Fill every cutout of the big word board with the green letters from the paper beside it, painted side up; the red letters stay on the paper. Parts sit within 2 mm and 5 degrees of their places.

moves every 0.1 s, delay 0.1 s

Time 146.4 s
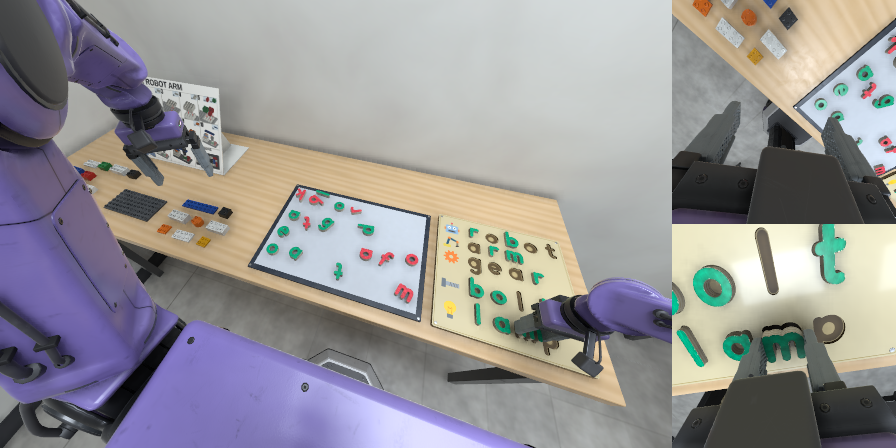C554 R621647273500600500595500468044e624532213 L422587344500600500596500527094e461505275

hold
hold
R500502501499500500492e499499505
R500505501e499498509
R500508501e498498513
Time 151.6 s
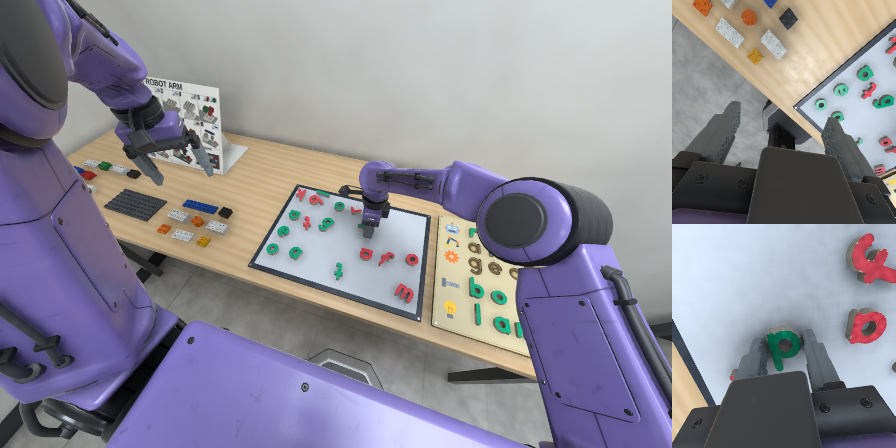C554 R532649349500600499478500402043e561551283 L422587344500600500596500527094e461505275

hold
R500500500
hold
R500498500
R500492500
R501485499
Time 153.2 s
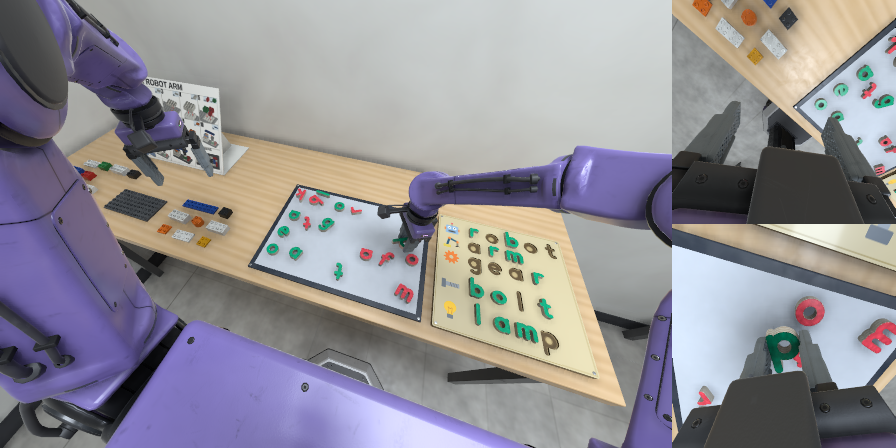C554 R562640326500600501520501402034e590529266 L422587344500600500596500527094e461505275

R573500441499470500500e562491447
R574501441499470499500e561497442
R574501441499470499500e559503436
R573501441499470499500e556508430
R573501441499470499500e552514424
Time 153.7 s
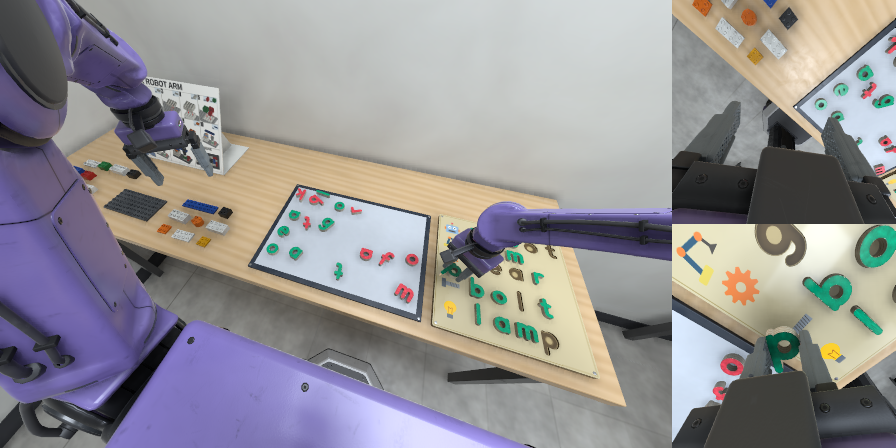C554 R589640304500600501556501417034e613528243 L422587344500600500596500527094e461505275

R573501441499470500500e545519419
R573502441499470499500e537524415
R572504442499470499500e524520422
R566507445499471500500e504501446
R560509450498474500500e486480475
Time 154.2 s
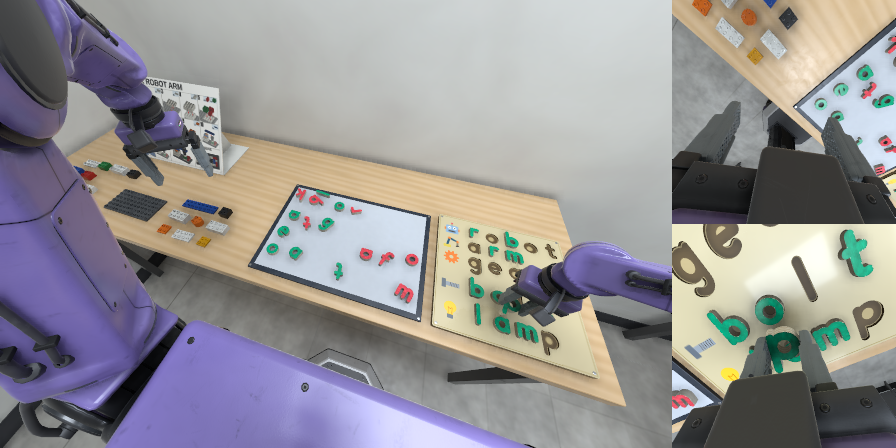C554 R617640282500600501583501445034e626534213 L422587344500600500596500527094e461505275

R550509459498479499500e481474495
R539509470499485498500e485479504
R526512481500491498500e491488511
R514515490e495493518
R506514495e497497517
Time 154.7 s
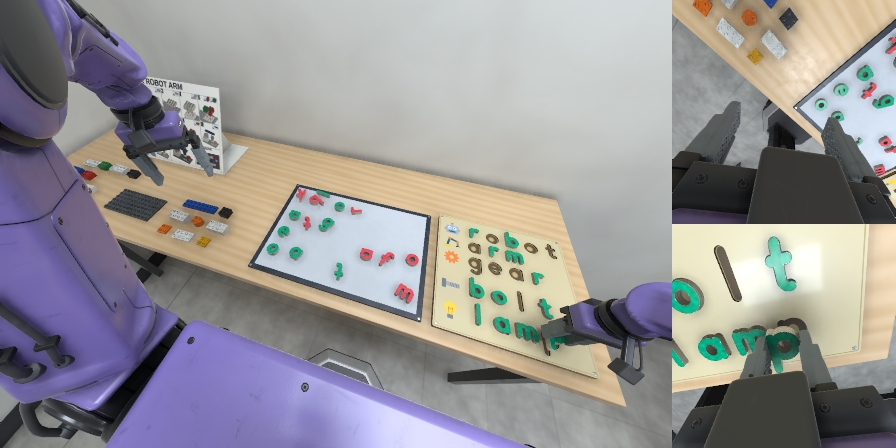C554 R633644269500600501594501467034e621528213 L422587344500600500596500527094e461505275

Re498498512
hold
hold
hold
hold
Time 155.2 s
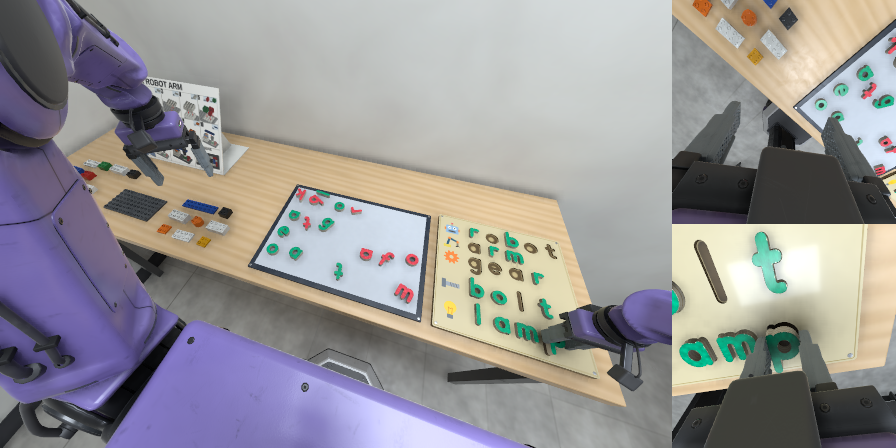C554 R633647268500600500594500467034e621527216 L422587344500600500596500527094e461505275

R501502500500500500493
R500505500e499500508
R500508500500501500493e499500513
R500509500500501500504e498499515
R500508500e499500511
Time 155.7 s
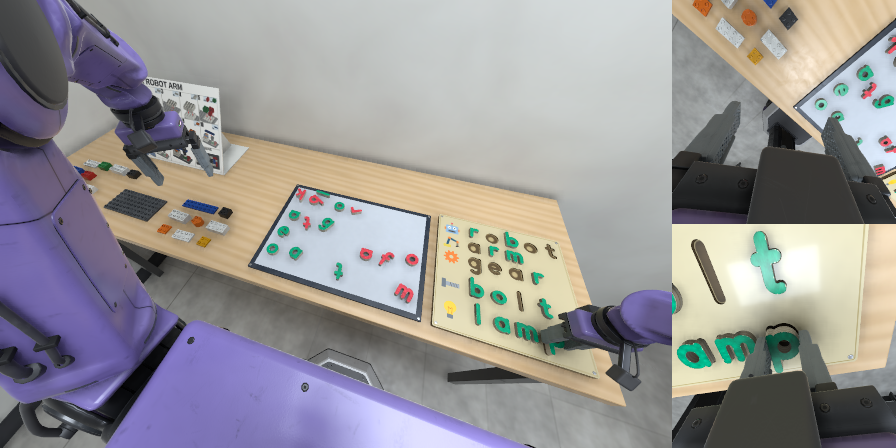C554 R633649268500600500594500467034e620527219 L422587344500600500596500527094e461505275

Re499500507
hold
hold
hold
hold
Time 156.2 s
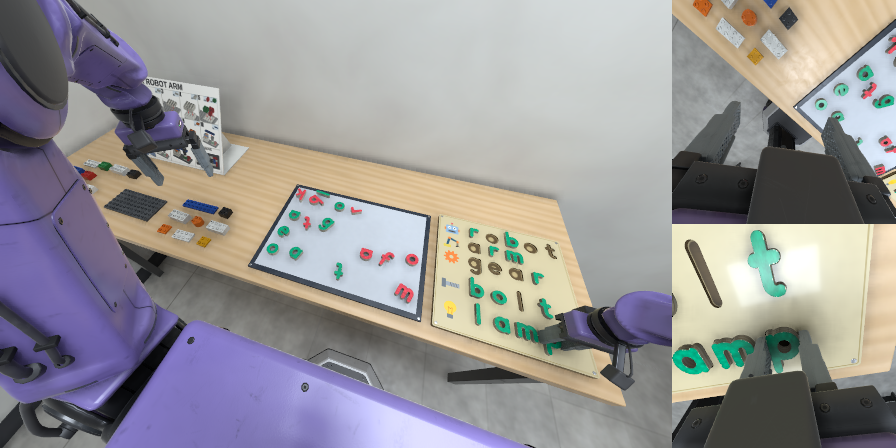C554 R634650268500600500594500467034e620527220 L422587344500600500596500527094e461505275

hold
R500501500500500500514
R500501500500500500506
hold
R500500500
R500495500
R500486500
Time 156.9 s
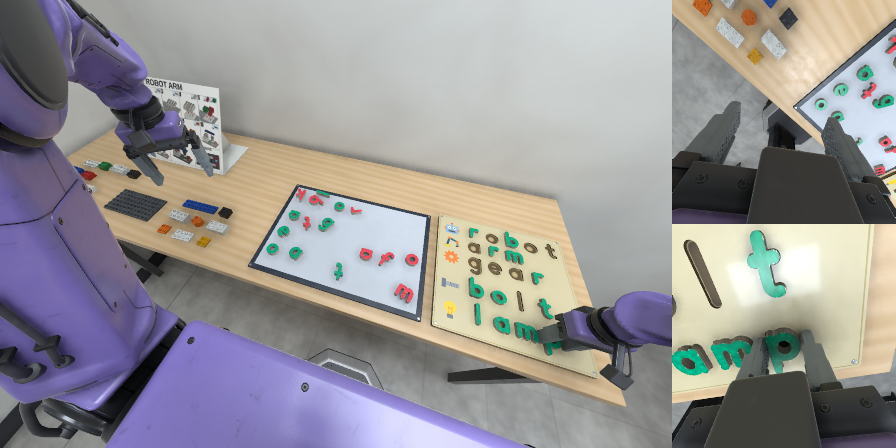C554 R633650268500600500594500467040e620527220 L422587344500600500596500527094e461505275

R500474500e486484492
R500462500e477475492
R500462500e475474494
R499473500e482482496
Re490491498
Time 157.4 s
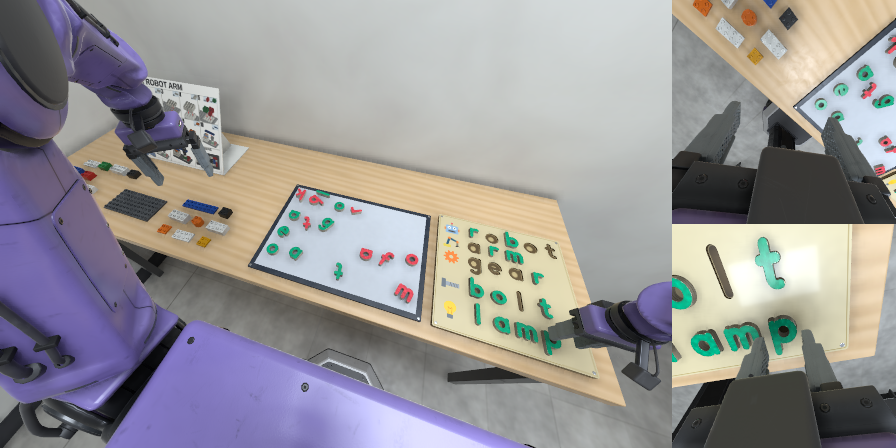C554 R634639268500600500594500466040e613519218 L422587344500600500596500527094e461505275

hold
R501499500
hold
hold
B501500504
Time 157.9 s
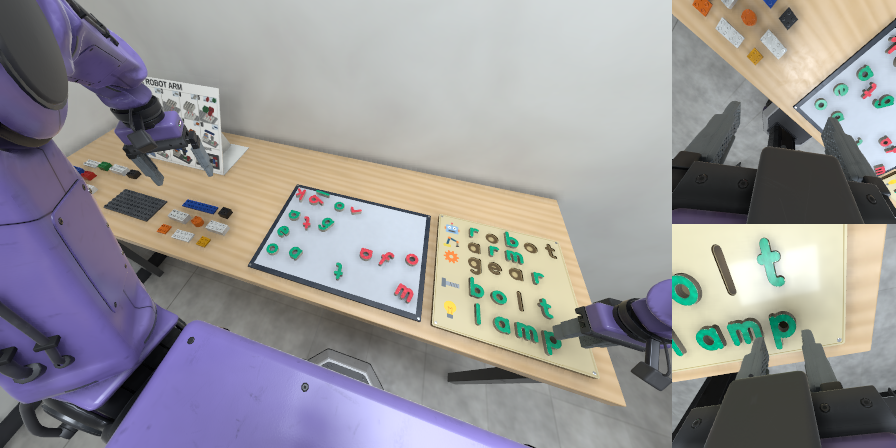C554 R634637268500600500594500467040e612519217 L422587344500600500596500527094e461505275

B504500515
R500500500 B508500531
R499500502 L499501501 B512501548
L498501501 B515501562
B517501571
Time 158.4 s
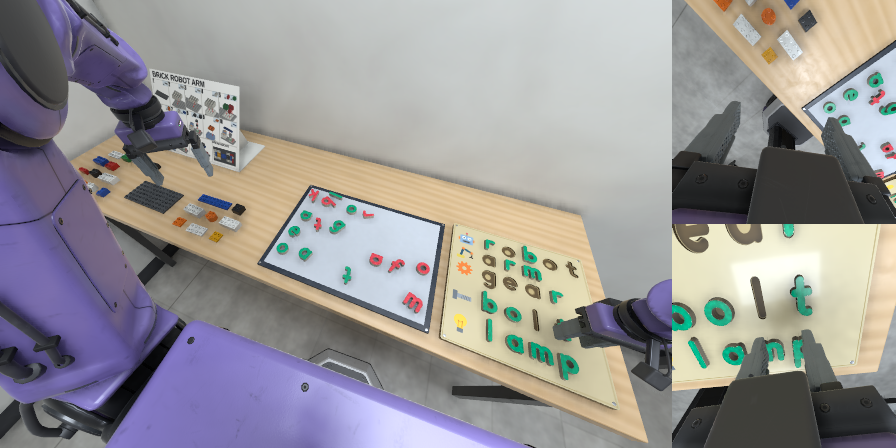C554 R633637268500600500594500467040e612519218 L422587344499600500596501527094e461505275

L498501500500499499500 B518501574
L499500499 B518501575
R500500500 B518501571
L499500499500500500500 B516501563
L500500500 B513501551
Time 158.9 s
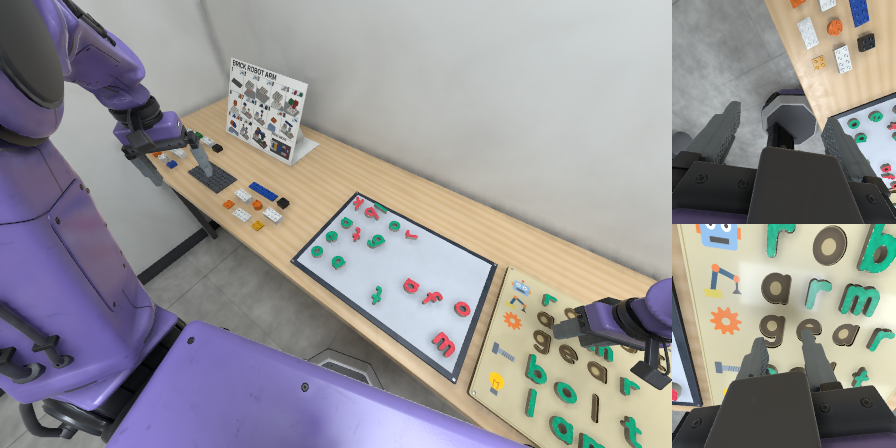C554 R633637268500600500594500467040e612519218 L421587344500600500596500528094e461505275

B509501536
L501499499 B505500518
R501500497
R501500497 L502499499
hold
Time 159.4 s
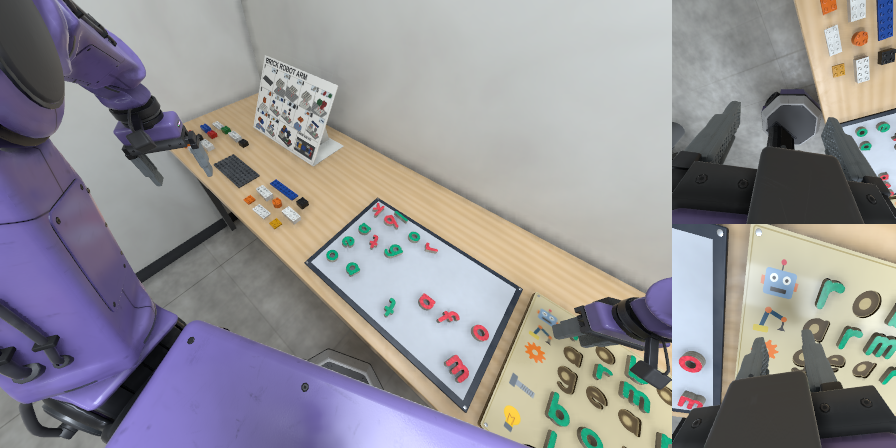C554 R633637268500600500594500466040e612519218 L422587344500600500596500527094e461505275

hold
hold
hold
hold
R494501506500501500505e495497511
